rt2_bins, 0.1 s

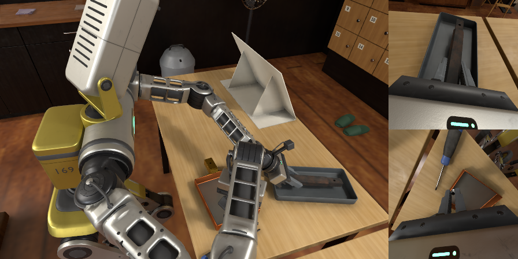R 363 -208 113, 0 0 -100, -84 54 0, 10. L 617 -100 37, 78 -20 -60, -24 -97 0, 29. Base. Camera 177 -550 732, 14 73 -67, 98 -18 1

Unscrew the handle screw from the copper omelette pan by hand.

0 128 128 128 128 128 128 238 128 128 126 128 128 128 255 128 128 128
